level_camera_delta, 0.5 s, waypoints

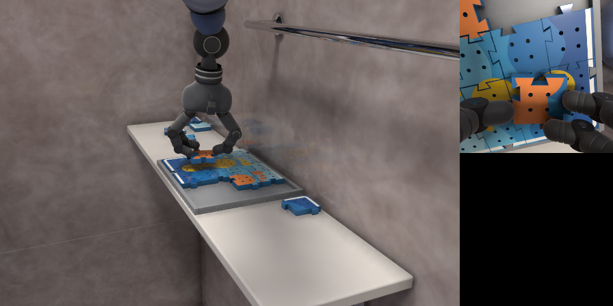R -63 353 1017, -9 99 12, -99 -8 -12, 37, tips 0 -33 159, 15 35 161, -15 18 157. Base. Camera 403, 0 33 94, 100 0 0

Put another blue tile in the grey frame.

R531501443499585501485t500509496i500484493m500501500 B500500500
